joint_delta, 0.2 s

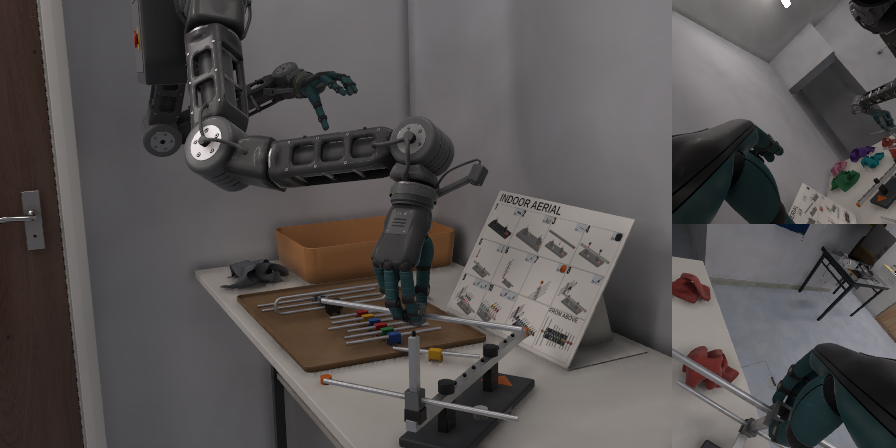R joints -11 33 48 81 5 -98 91, 210 -756 239, 16 13 -98, -74 -64 -20, 17, tips 15 30 124, 24 62 125, 7 63 125, -10 43 57. L joints -19 26 7 135 96 -63 -58, 359 121 459, 25 -66 -71, -24 67 -70, 96, tips 15 12 123, 21 -106 124, 4 -106 125, -13 -107 122. Torso joints 618. Base. Camera -186 -1776 579, 27 94 -20, 96 -28 -4

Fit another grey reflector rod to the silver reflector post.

R497486492506479511526486t502518494i498490497m499491496r500500500 L500500499500500500500500 B500500500
